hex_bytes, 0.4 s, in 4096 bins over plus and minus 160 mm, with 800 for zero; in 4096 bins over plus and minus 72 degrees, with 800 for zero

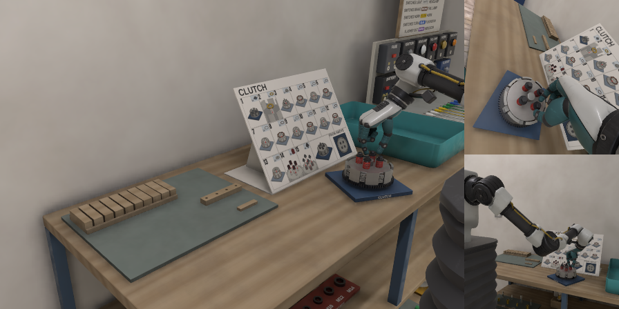R 385 416 1066, 1 100 0, -100 1 -8, 10, tips 15 29 124, 15 65 126, 6 43 74, -10 40 66, -21 39 59. Base. Camera 512, 0 37 93, 100 1 0

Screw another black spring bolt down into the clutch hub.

7F680780D8028086C7E4D800800800800800800800800800800800800800800800800800800
